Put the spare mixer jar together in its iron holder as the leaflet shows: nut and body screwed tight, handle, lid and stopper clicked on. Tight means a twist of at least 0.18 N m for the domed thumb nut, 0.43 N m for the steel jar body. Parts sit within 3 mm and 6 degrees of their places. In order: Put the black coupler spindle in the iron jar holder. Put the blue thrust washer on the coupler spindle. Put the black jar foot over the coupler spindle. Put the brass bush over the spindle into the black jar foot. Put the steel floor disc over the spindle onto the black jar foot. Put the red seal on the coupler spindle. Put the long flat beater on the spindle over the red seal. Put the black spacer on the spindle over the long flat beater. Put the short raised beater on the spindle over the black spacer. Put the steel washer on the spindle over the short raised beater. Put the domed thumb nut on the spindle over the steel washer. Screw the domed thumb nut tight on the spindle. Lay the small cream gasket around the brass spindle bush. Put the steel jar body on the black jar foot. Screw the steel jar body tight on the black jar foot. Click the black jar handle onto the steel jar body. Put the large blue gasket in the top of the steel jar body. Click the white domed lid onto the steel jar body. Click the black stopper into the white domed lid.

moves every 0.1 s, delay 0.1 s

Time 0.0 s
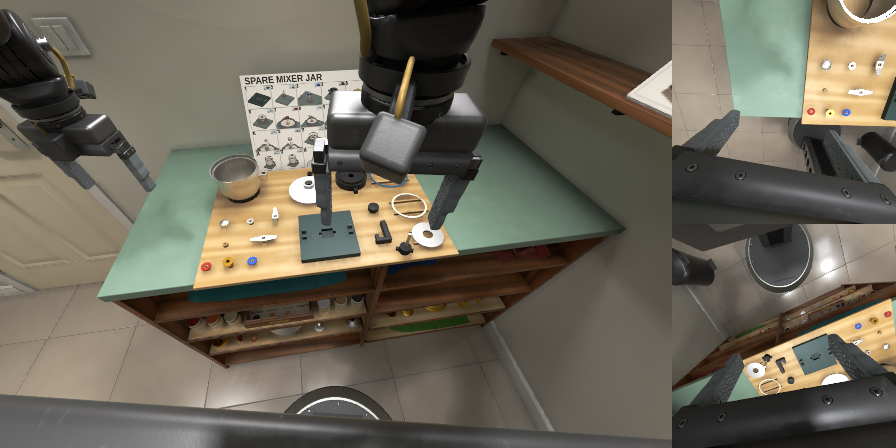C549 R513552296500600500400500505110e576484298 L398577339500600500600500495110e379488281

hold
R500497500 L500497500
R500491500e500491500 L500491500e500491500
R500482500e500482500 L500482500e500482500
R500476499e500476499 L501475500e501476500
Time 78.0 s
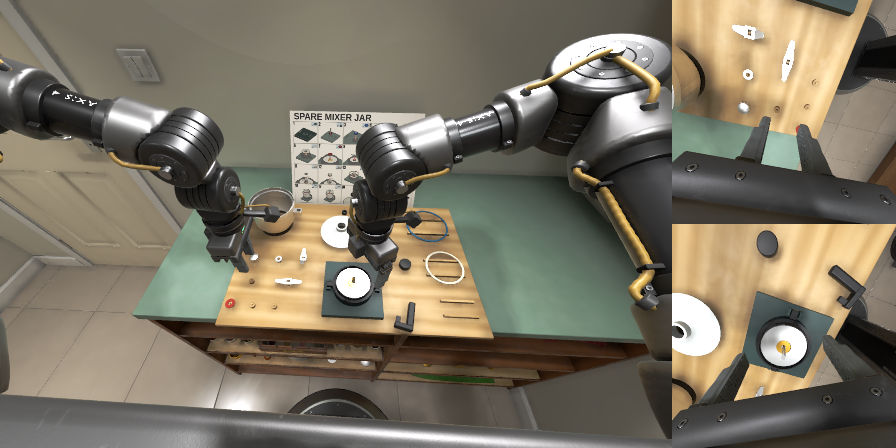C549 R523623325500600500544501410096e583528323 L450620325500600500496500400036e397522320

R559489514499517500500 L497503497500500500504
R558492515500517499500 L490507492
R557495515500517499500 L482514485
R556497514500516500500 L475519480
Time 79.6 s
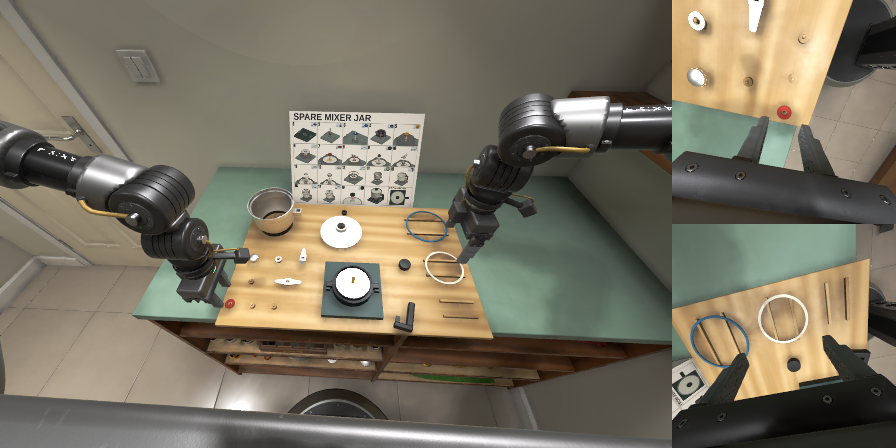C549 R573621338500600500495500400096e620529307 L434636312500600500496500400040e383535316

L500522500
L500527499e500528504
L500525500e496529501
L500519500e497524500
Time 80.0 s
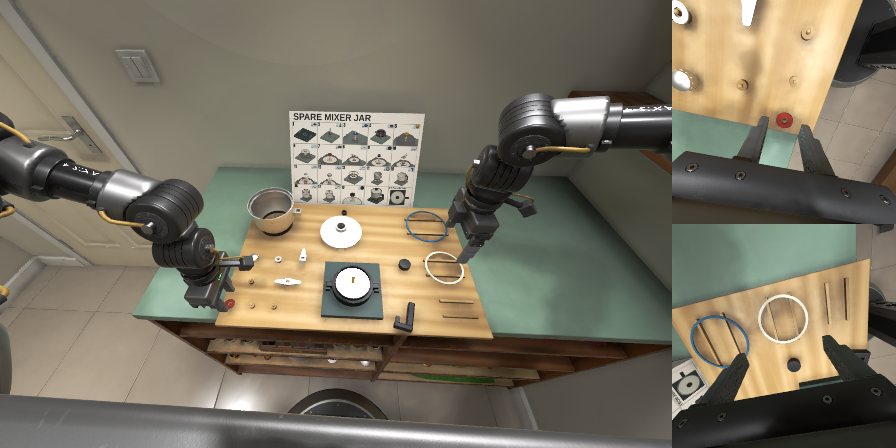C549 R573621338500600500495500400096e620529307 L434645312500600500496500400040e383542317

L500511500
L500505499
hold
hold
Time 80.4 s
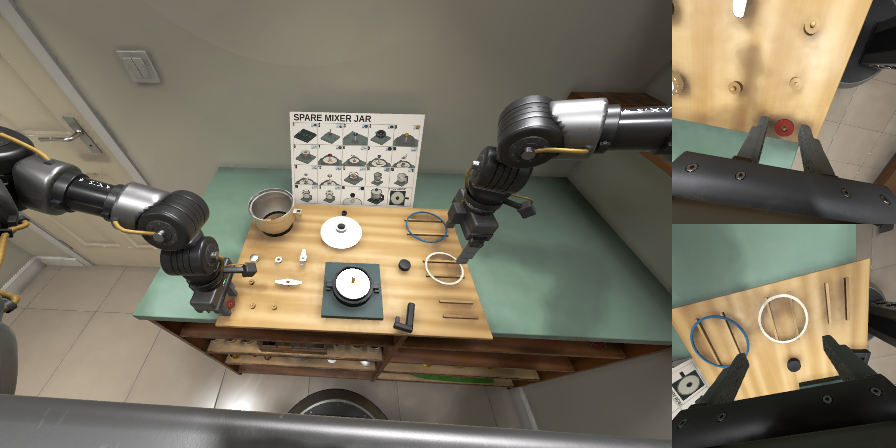C549 R573621338500600500495500400096e620529307 L434649312500600500496500400040e382550317

L500499500500500500460
hold
hold
hold
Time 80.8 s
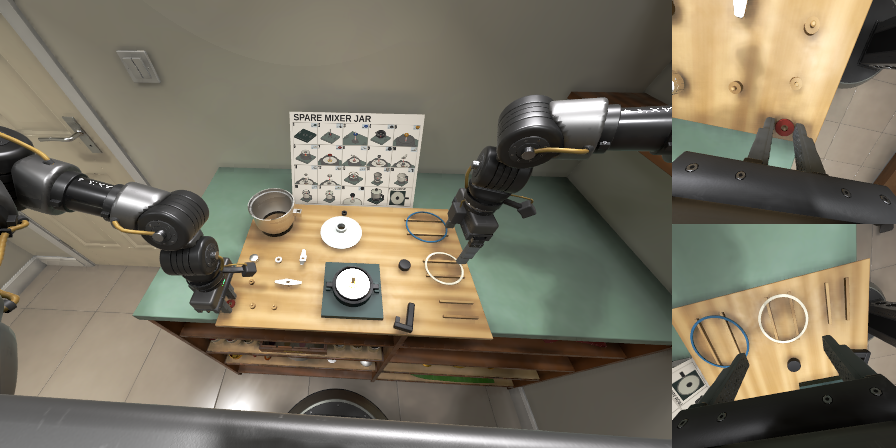C549 R573621338500600500495500400096e620529307 L434649312500600500496500400023e382549317

hold
hold
L502489500
L507478501
L522471503
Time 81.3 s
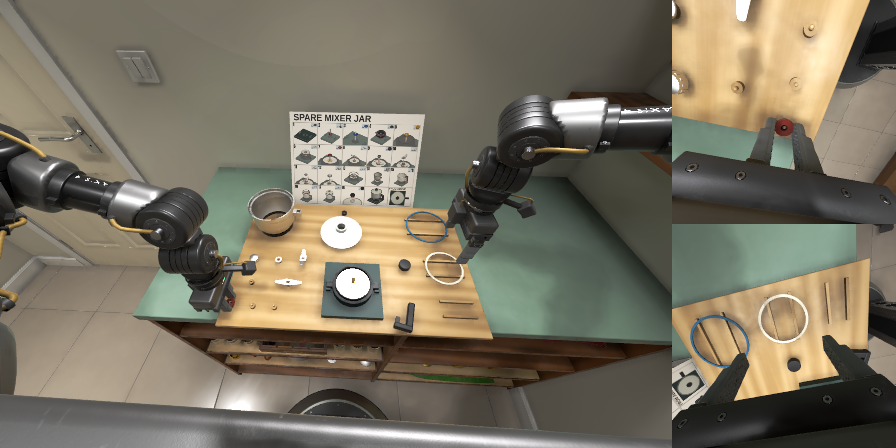C549 R573621338500600500495499400096e620529307 L436645312500600500496500400023e383546318

L537471504
L551474506e553475524
L559477508e563476523
L563480509e565480520
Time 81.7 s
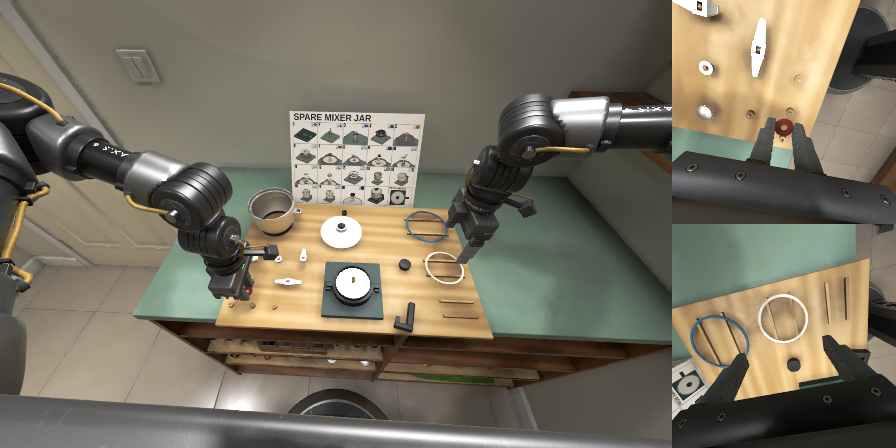C549 R573620338500600499495499400096e620528307 L451634314500600500496500400023e396537324

L565483508e563485516
L564486507e561490511
L564488508e561491506
L564489509e559493502
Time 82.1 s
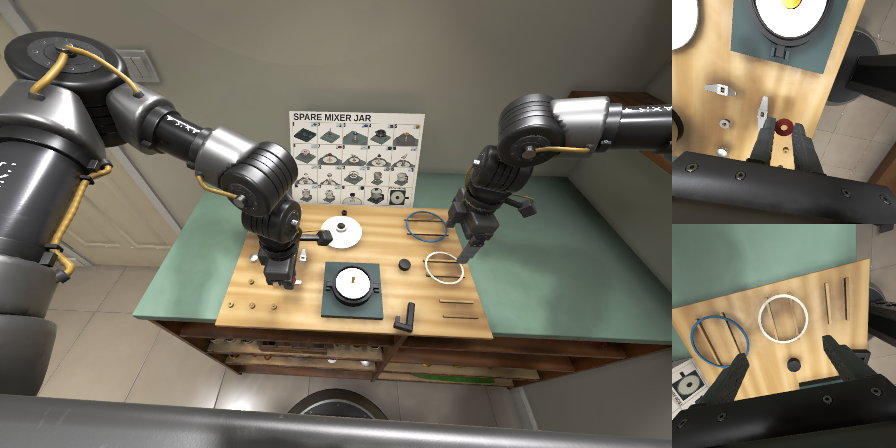C549 R573621338500600500495500400096e620529307 L478628318499600500496500400023e423531331

L564492508e557496499
L557495507
L548498506
L534502504
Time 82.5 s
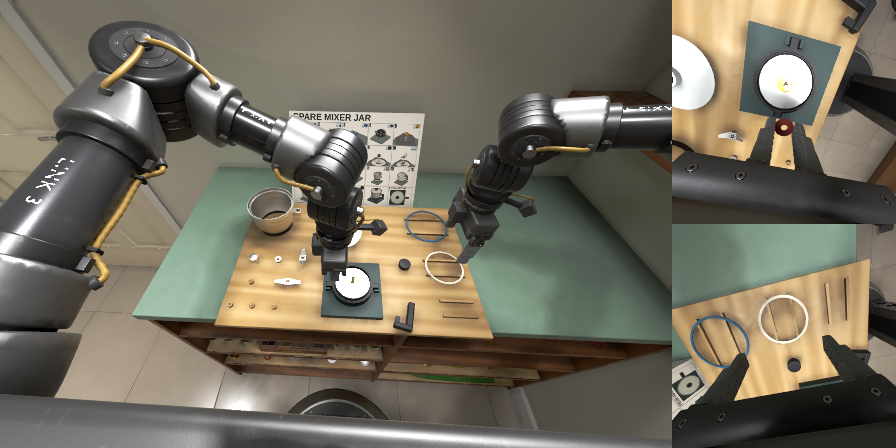C549 R573621338500600500495499400096e620529307 L502625321499600499496499400023e446529331

L522505503
L511504502
hold
hold
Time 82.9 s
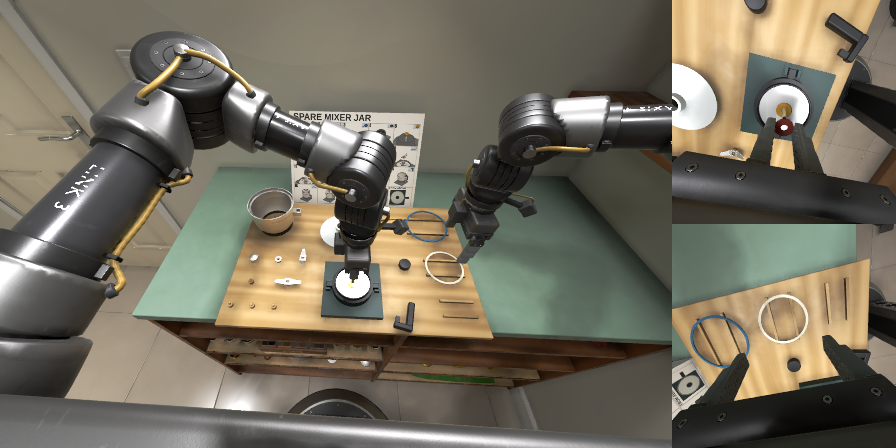C549 R573620338500600500495500400096e620529307 L511626322500600500496500400023e456531330

hold
hold
L500507500
L500514500
L500514500
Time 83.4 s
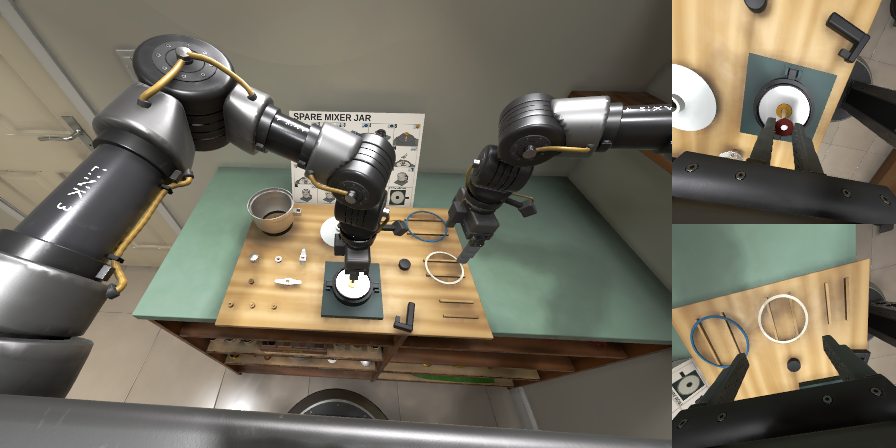C549 R573620338500600500495500400096e620529307 L511628322500600500496500400023e456532330

L500510500
L499508500
L499509500
L500513500
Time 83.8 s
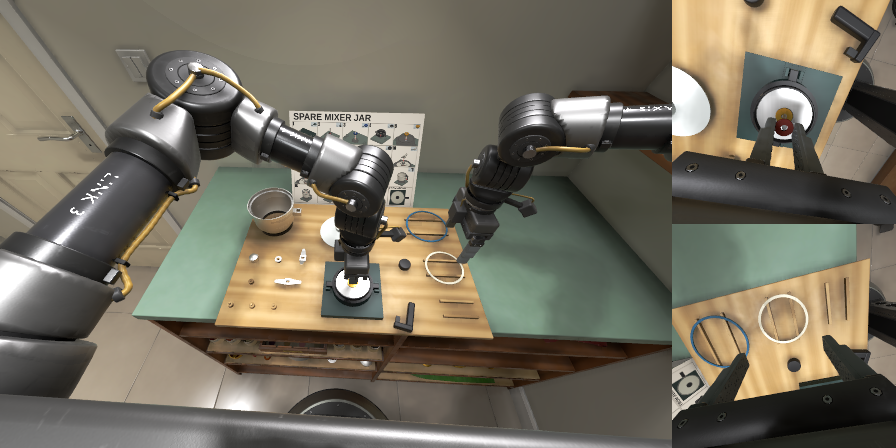C549 R573620338500600500495500400096e620529307 L511632322500600500496500400023e457536330

L500518500
L500517500e505510500
L500512500
L500506500
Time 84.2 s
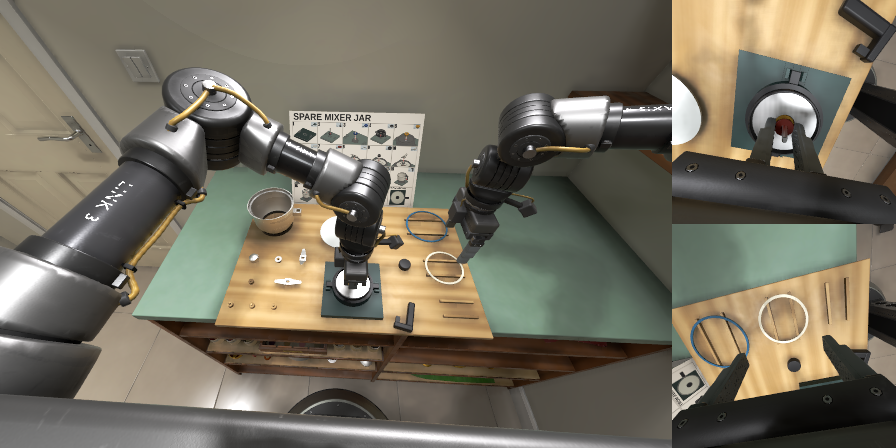C549 R573621338500600500495500400096e620529307 L511639322500600500496500400023e458541331

hold
hold
hold
L499500500500500500514
L499500500500500500511
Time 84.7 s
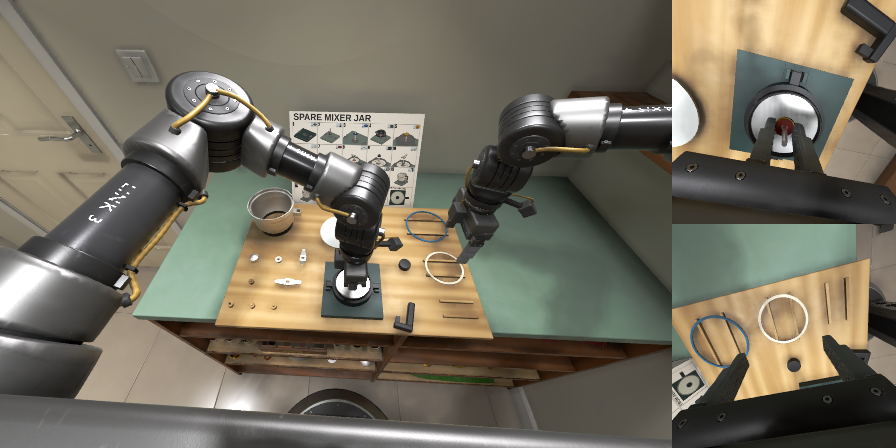C549 R573621338500600500495500400096e620529307 L511640322500600500496500400023e458541331

hold
hold
L500498500
L500488499
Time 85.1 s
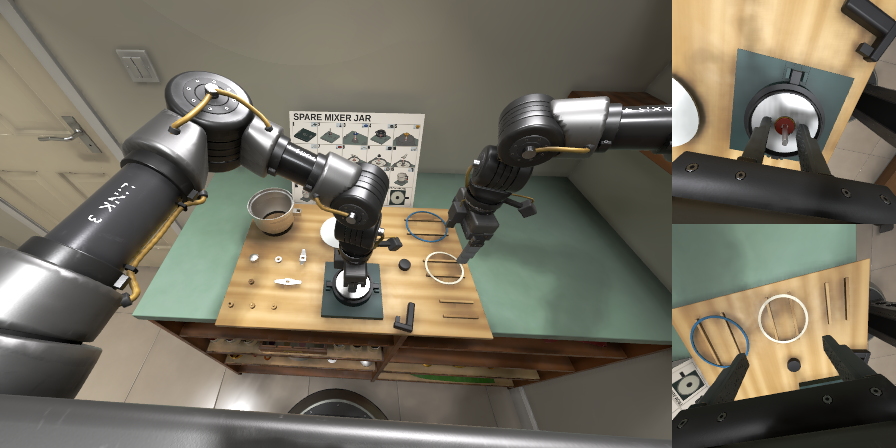C549 R573621338500600500495500400096e620529307 L511640322500600500496500400034e458541331

L499476500
L492469501
L481469502
L463480504
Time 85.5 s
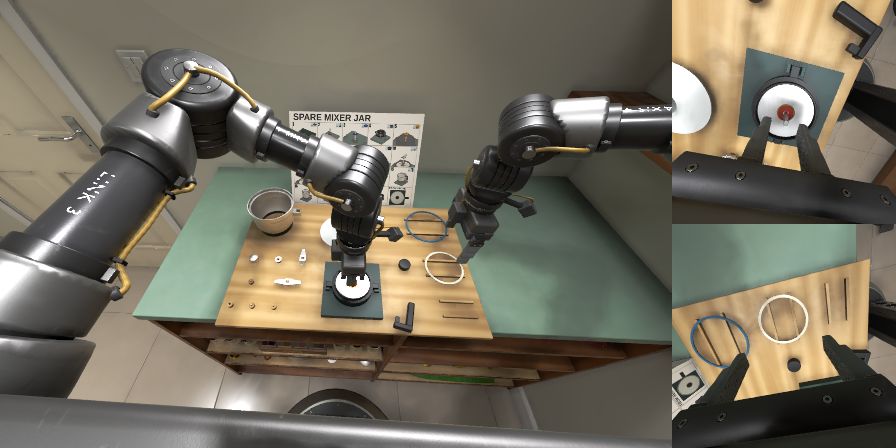C549 R573621338500600500495500400096e620529307 L507629323500600500496500400034e453533331

L447494506e451489503
L437505507
L437510507
L445514505
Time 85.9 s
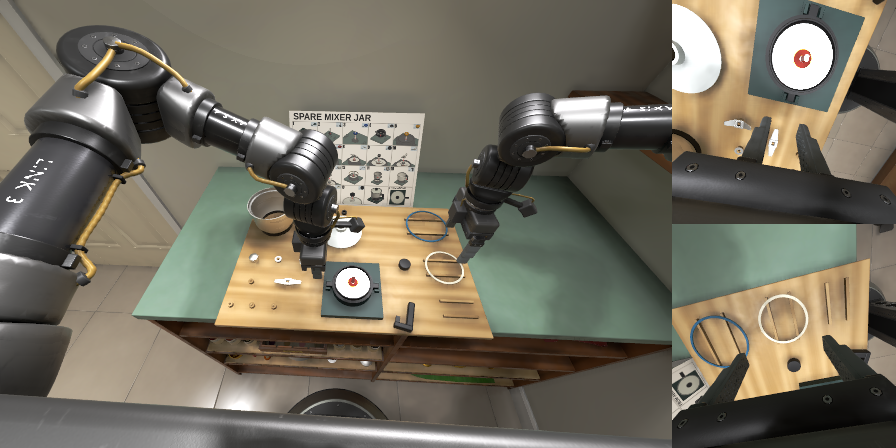C549 R573620338500600499495499400096e620529307 L487628325500600500496500400034e437530332

L455516504
L468515503
L481513502
L491508501
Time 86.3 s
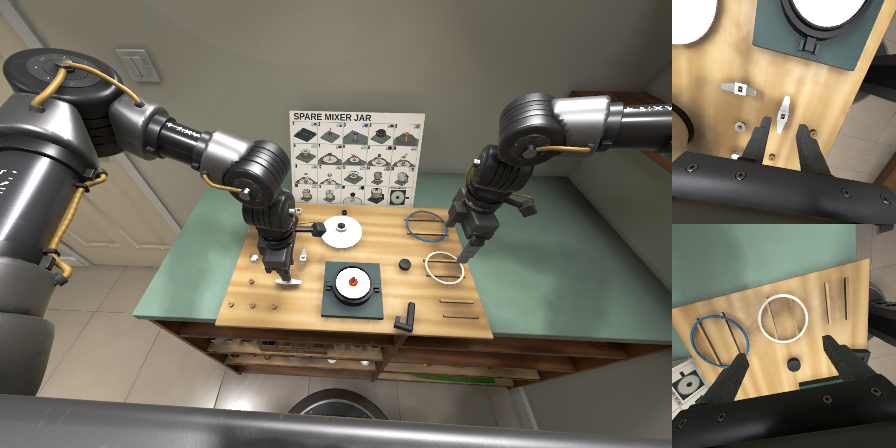C549 R573620338500600500495500400096e620529307 L470634327500600500496500400034e418535331

hold
hold
hold
hold
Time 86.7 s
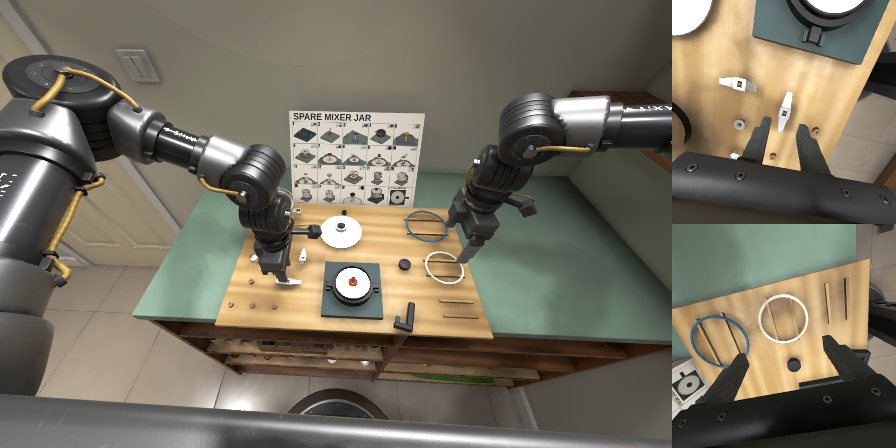C549 R573620338500600500495500400096e620529307 L469636327500600500496500400034e416537331

L500511500
L500522500
L500527499e506520503
R500500500 L500524500e505517502
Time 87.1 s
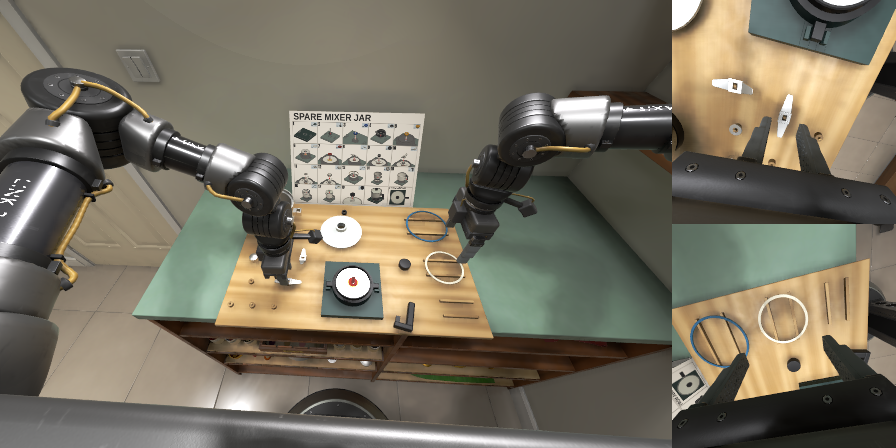C549 R573620338500600500495500400096e620529307 L469641327500600500496500400034e416540332

L500517500e501511502
L500511499
hold
L500503499
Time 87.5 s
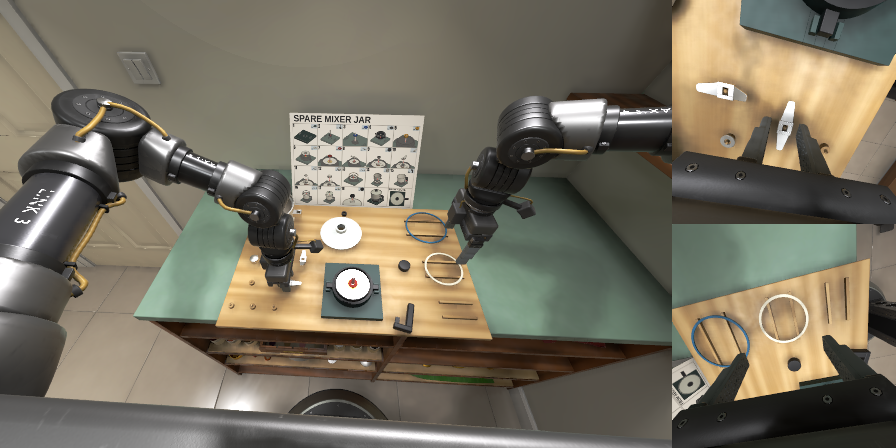C549 R573622338500600499495499400096e620530307 L469650327500600500496500400034e418548332

hold
hold
L500499500500500500466
hold
hold
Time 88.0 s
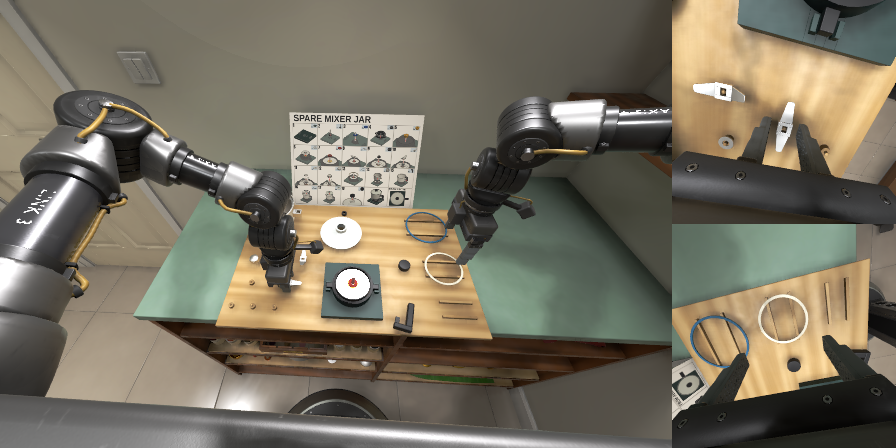C549 R573622338500600500495500400096e620530307 L469649327500600500496500400034e418547332

hold
hold
hold
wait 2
L501490500
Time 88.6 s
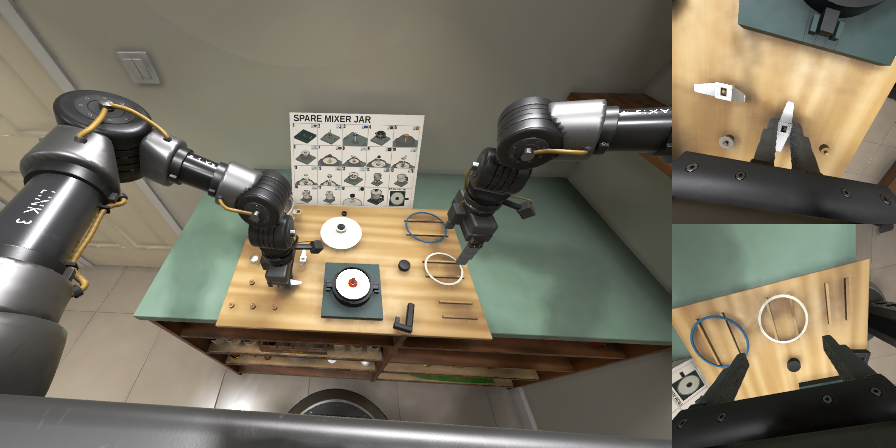C549 R573622338500600500495500400096e620530307 L469649327500600500496500400017e418547332

L504478499
L515470498
L528468496
L541469495
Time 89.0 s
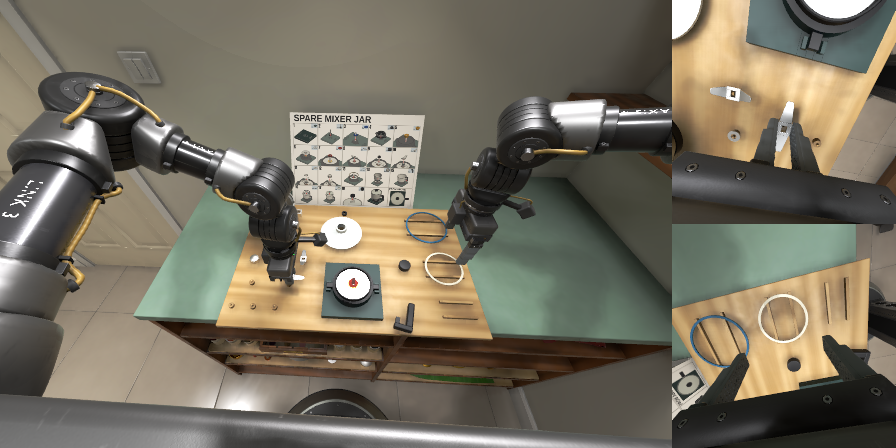C549 R573622338500600500495500400096e620530307 L475638326500600500496500400017e423539332

L550472495e548478500
L555476495
L556480494500501500500
L550485494
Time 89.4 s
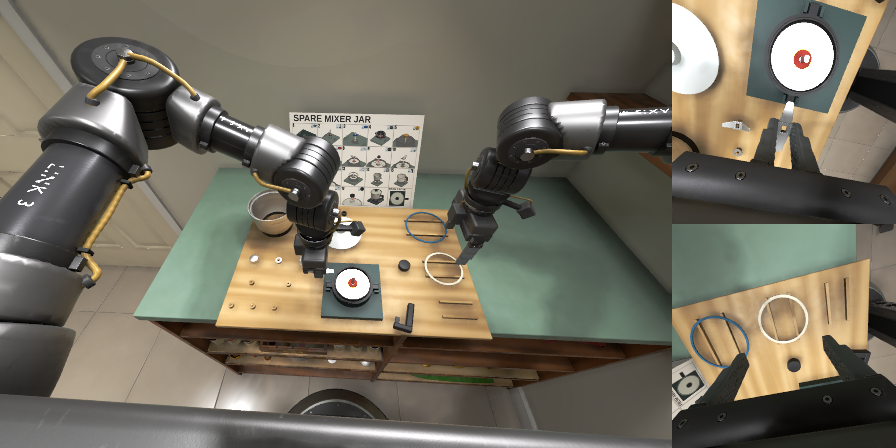C549 R573622338500600499495499400096e620530307 L493629324499600500496500400017e437533332

L542491495
L531498496
L520502497
L510503499
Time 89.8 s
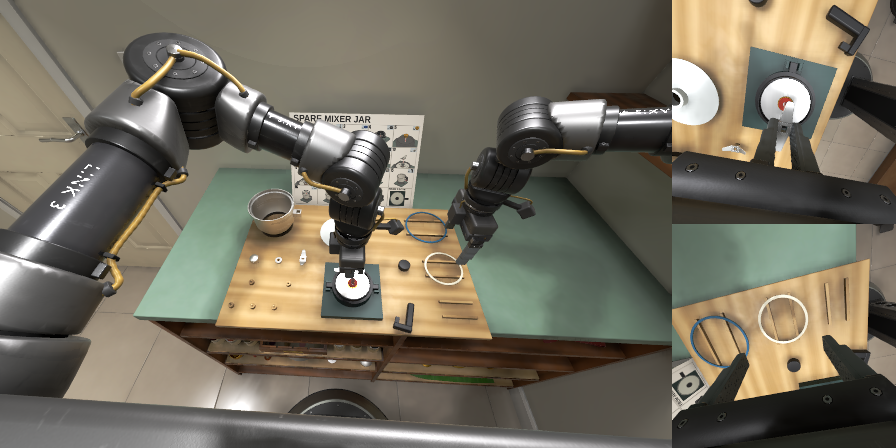C549 R573622338500600500495500400096e620530307 L509626322499600500495500400017e454532330

hold
hold
hold
hold
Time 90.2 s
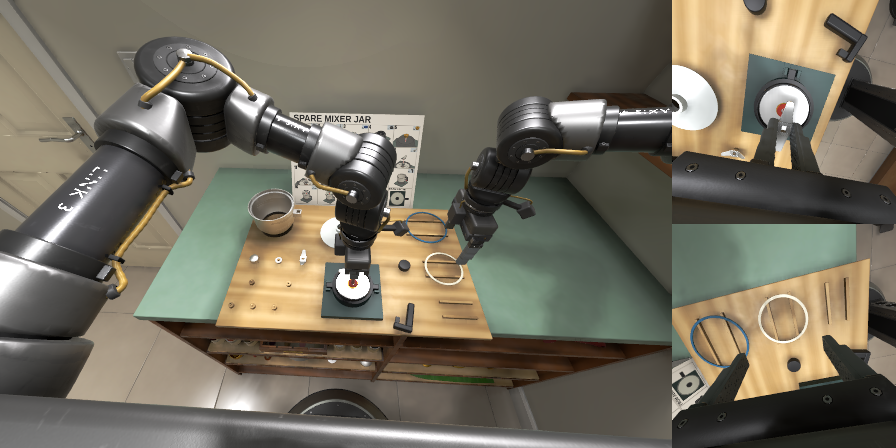C549 R573622338500600500495500400096e620530307 L511627322500600500495500400017e457532330

L500507500
L500513500
L500514500e502506501
L500510500e503504500
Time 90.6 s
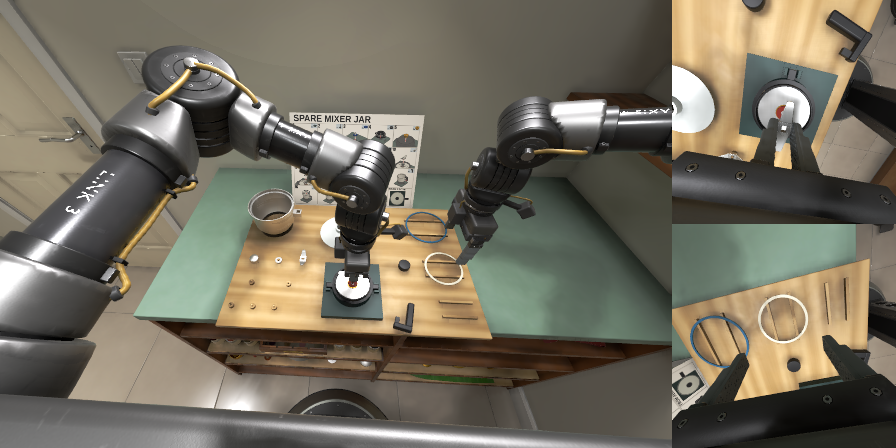C549 R573622338500600500495500400096e620530307 L511630322500600500495500400017e457535330

L500507500
L500507499
L500512500
L500517500
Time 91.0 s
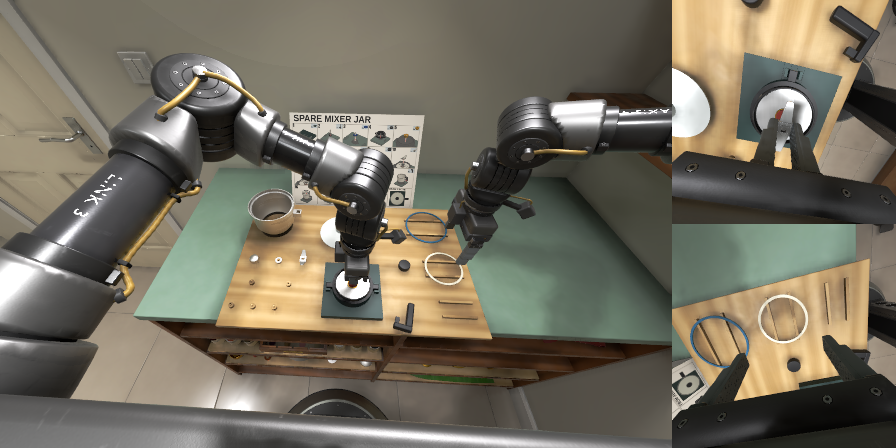C549 R573622338500600500495500400096e620530307 L511635322500600500495500400017e458538331

L499516500
L499512500
hold
hold
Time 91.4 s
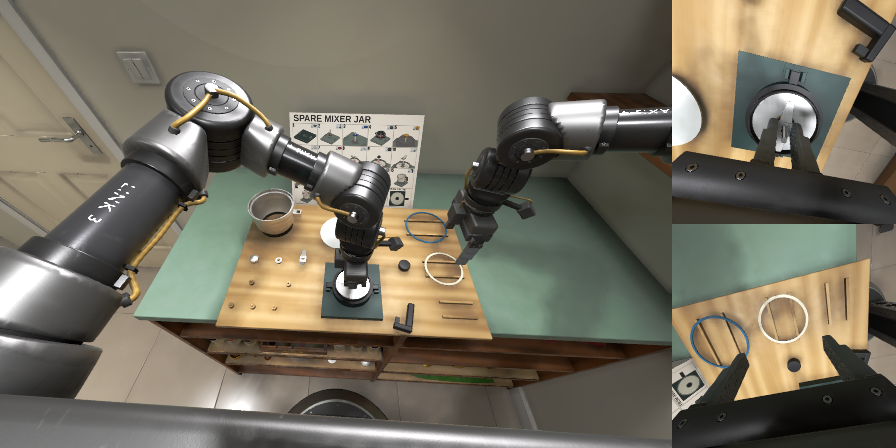C549 R573622338500600500495499400096e620530307 L511640322500600500495500400017e458541331

L500500500
hold
hold
hold
L500500499500500500515
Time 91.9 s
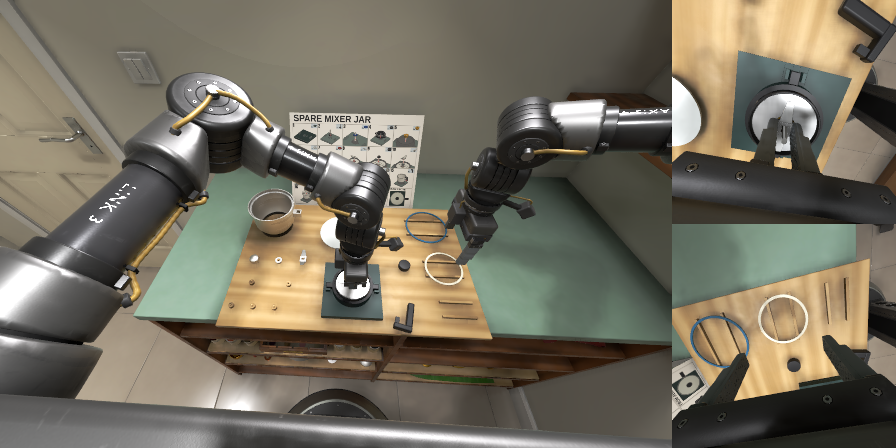C549 R573622338500600500495500400096e620530307 L511640322500600500495500400017e458542331

L500500499500500500511
hold
hold
hold
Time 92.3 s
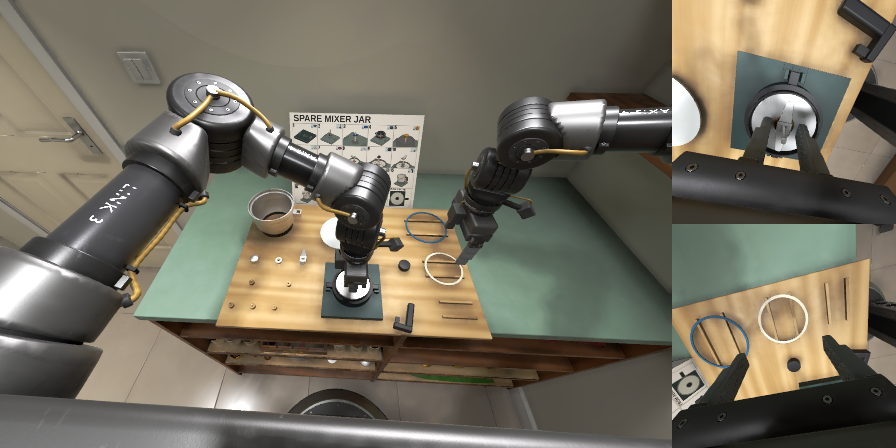C549 R573622338500600500495500400096e620530307 L511640322500600500495500400032e459542331

hold
L499494500
L499483500
L500474505500497499506
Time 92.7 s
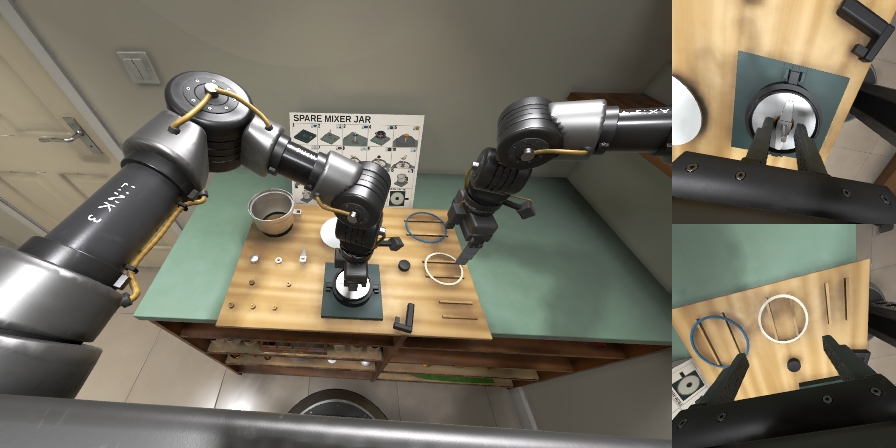C549 R573622338500600499495499400096e620530307 L511637322500600500495500400028e458540331

L500470513500494498500
L498475527500488496500
L497485545501479493500e473495504
L496496557502474491500e473505505
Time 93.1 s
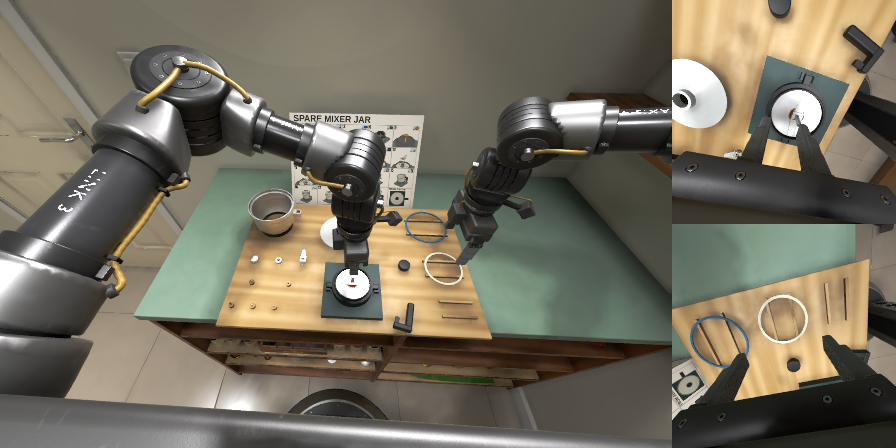C549 R573622338500600500495500400096e620530307 L511628330504600500508500400034e453535331

L496503562502472490500e476512505
L496506563503472490500e482514504
L496509563505472491500
L496511562506472492500
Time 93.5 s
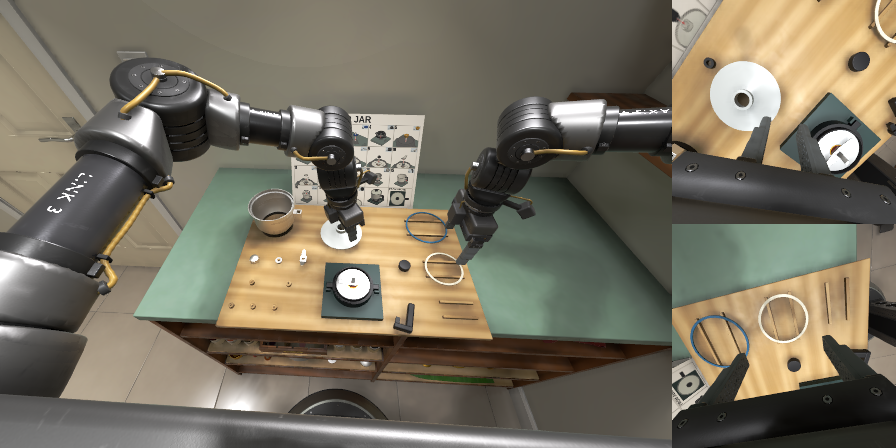C549 R573622338500600500495500400096e620530307 L509629356516598508546499411034e444538333

L495513562507472492500
L495515557507474493500
L496516548507478494500
L498515537506483496500
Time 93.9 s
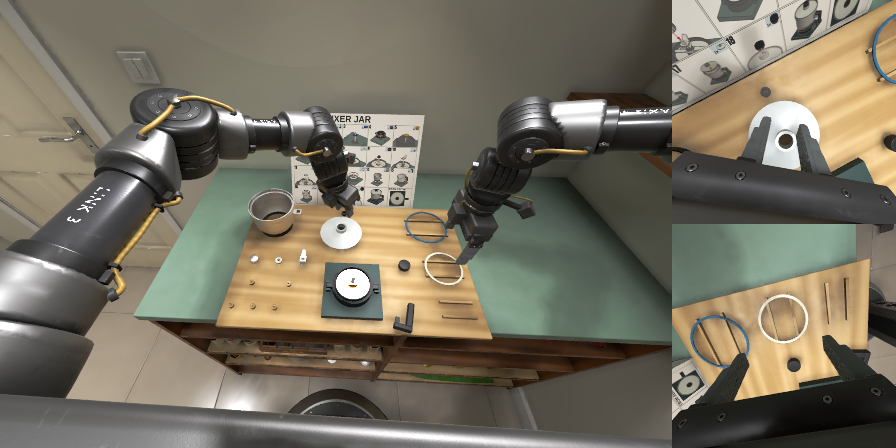C549 R573622338500600500495500400096e620530307 L507634380520595523576500434034e443547334

L499513525504489498500
L500510513502494499500
L500505505
hold
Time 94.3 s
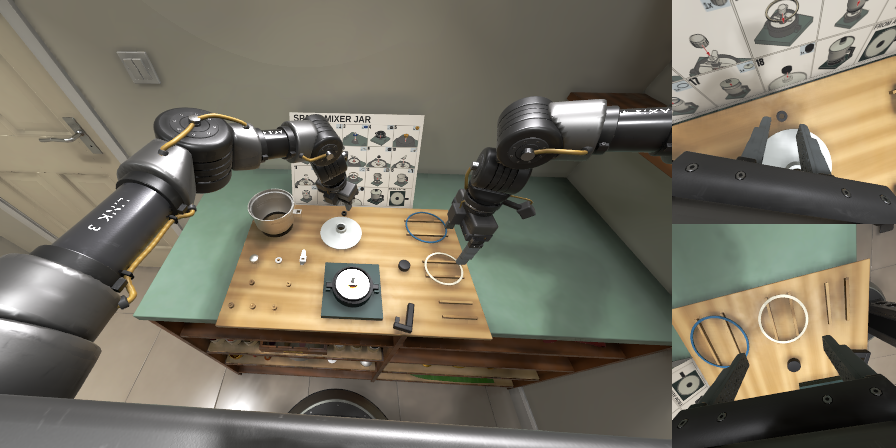C549 R573622338500600500495500400096e620530307 L506639389519594529584500446034e447554333

L500500500501500500500
hold
hold
L500504499500494500500e503500499
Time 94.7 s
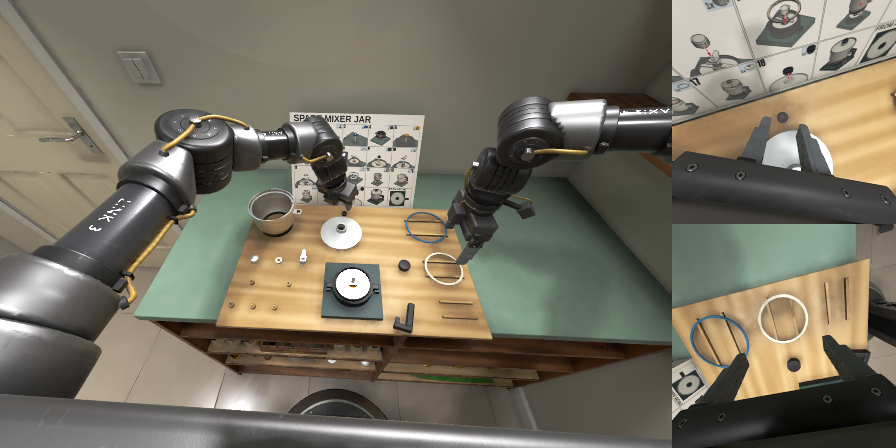C549 R573622338500600500495500400096e620530307 L507639389519593530584500446034e447554333

L501509500500488500500
L502516502500486500500
L503521504500487500500
L502521505500492500500
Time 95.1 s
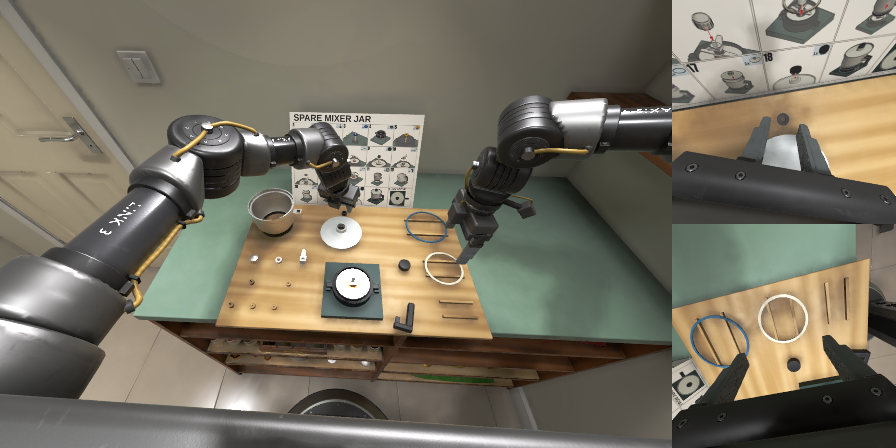C549 R573621338500600500495500400096e620529307 L507643390514593533592500460034e450556333

L502517505
L501511504
L501506502
hold
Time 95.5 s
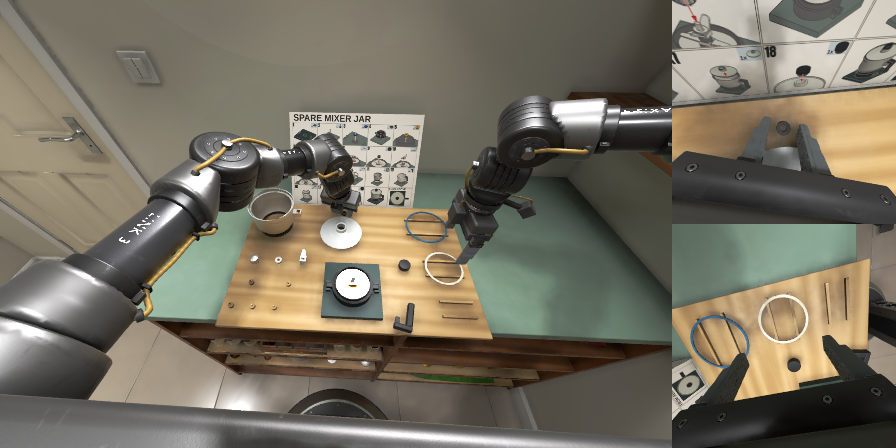C549 R573621338500600500495500400096e620529307 L508650392513593533593500464034e456562331

L500501500
hold
L500500500500499500466
hold
hold
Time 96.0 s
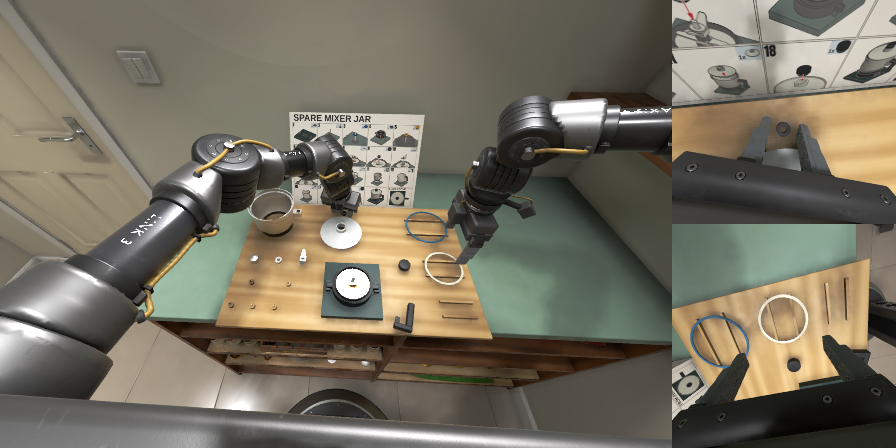C549 R573621338500600500495500400096e620530307 L508650392513593533594500465030e456563331

hold
hold
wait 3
L500489499500501500500
L500479496500502500500
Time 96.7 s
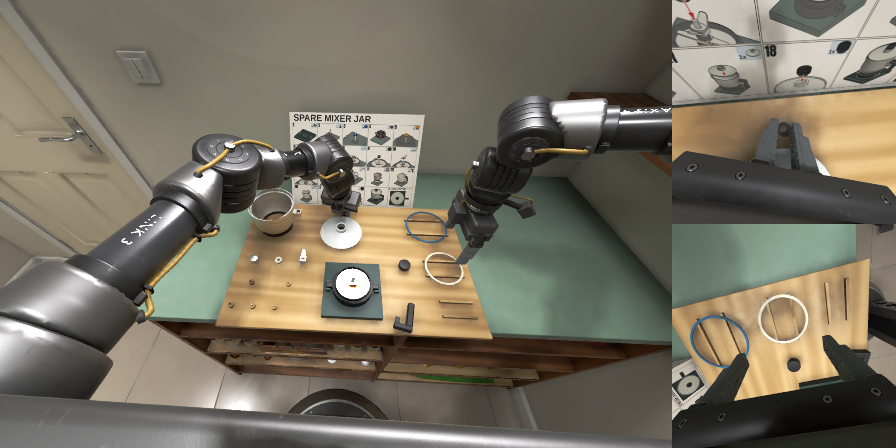C549 R573621338500600500495500400096e620530307 L508650392513593533594500465016e456563331

L500472484500505500500
L502471469500510500500e473473506
L502472456500514500500e468472505
L502475447499517500500e469476502
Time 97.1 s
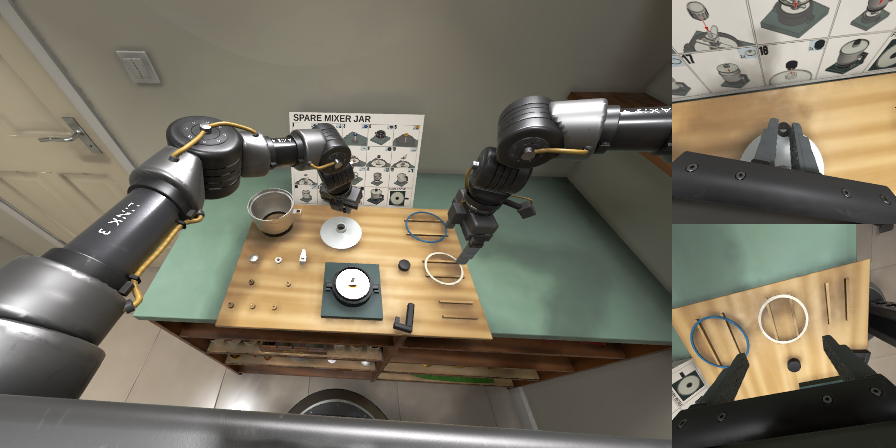C549 R573622338500600499495499400096e620529307 L509639383516593533589500455016e445552334

L503478442499519500500e472480501
L503481440499520500500e478482500
L504483440499520500500
L503485439499520500500
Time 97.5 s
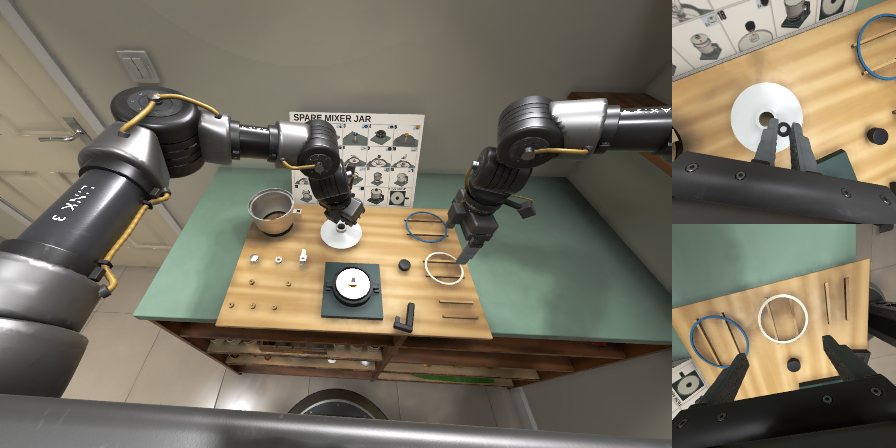C549 R573621338500600499495499400096e620529307 L510631363523593528577500436016e437546334

L503488438499520500500
L503490440499519500500
L503494447499517501500e505491499
L503497455499515501500
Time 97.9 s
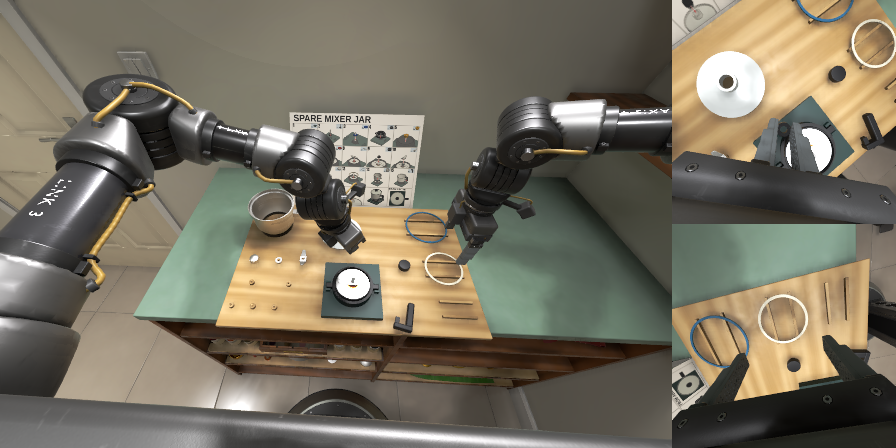C549 R573622338500600499495499400096e620530307 L511626338530593521556500417016e433542334

L502502467499511500500
L501505478499507500500
L500505489
L500502496500501500500
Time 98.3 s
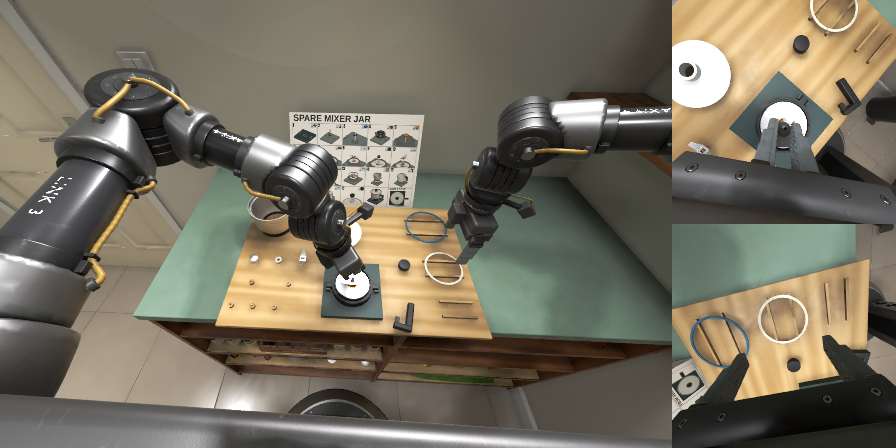C549 R573621338500600500495500400096e620530307 L511625324533593515542500409016e435541334

hold
hold
hold
L501507500
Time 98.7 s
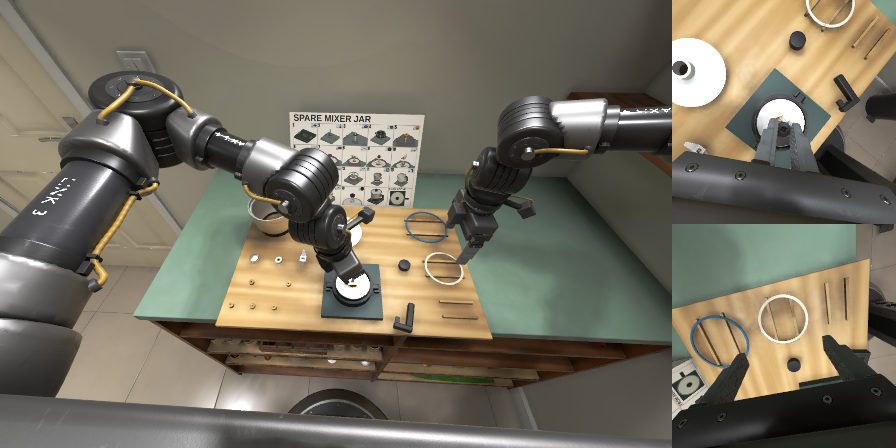C549 R573621338500600500495500400096e620530307 L512626322533593515541500409016e435541334

L501513500
L501514500
L500510500
L500507500
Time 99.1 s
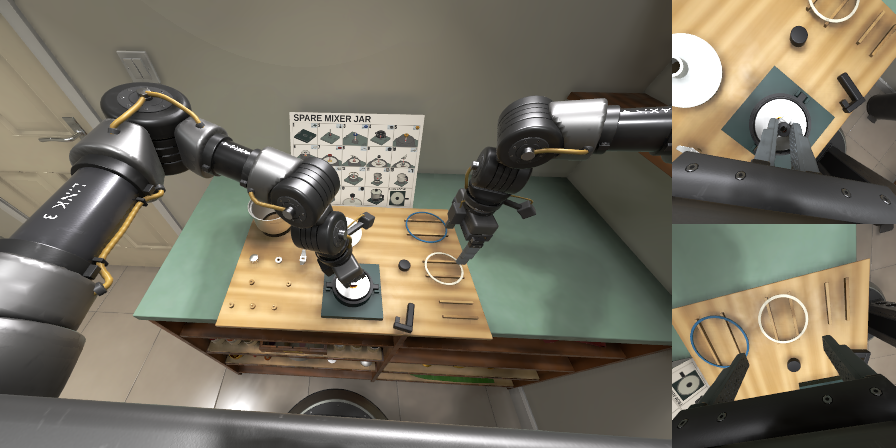C549 R573621338500600500495499400096e620530307 L512630322533593515541500409016e436545334

L500505500
hold
hold
hold
